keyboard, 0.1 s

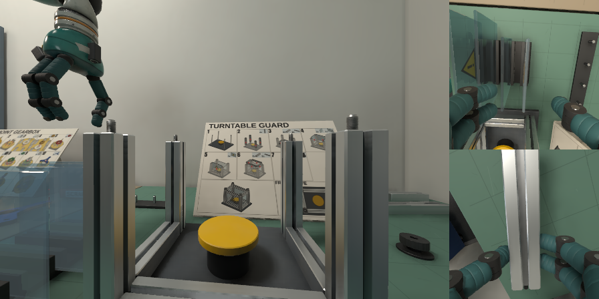R 501 84 77, 0 100 1, 42 -1 91, 23, tips 0 -20 145, 12 21 146, -12 20 147. L -279 -64 286, 0 100 0, 9 0 100, 56, tips 0 37 145, 12 -35 146, -12 -36 147. Base. Head 6 0. Camera 172, 0 0 100, 100 0 0

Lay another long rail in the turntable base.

R> a11 r11 w9 q2 x15
